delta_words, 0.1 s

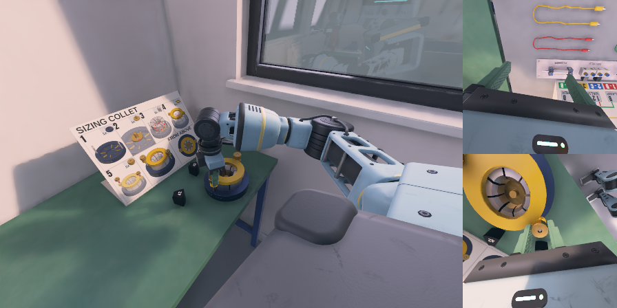R -61 443 433, 0 100 0, 39 0 -92, 31. L -630 234 -278, 0 100 0, -71 0 -71, 110. Base. Head -45 38. Camera 540, 0 62 79, 100 0 0

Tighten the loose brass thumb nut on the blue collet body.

R right 1 up 1 cw 27 close 31 L right 0 B500500500
